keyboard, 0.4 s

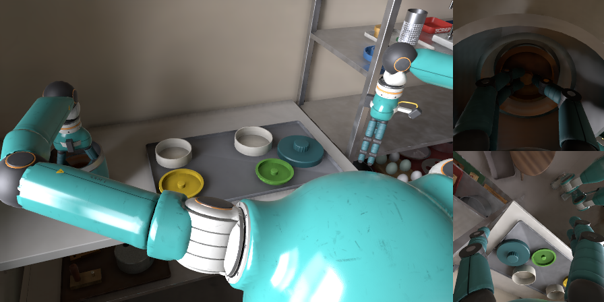R 397 548 773, 0 100 0, -47 0 -88, 126, tips 0 -75 146, 12 74 147, -12 74 147. L -380 649 750, -1 100 0, 98 1 21, 11, tips 0 14 144, 12 -14 146, -12 -14 146. Base. Camera 1534, 1 60 80, 100 -2 0

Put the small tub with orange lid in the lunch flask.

L> f10 x11
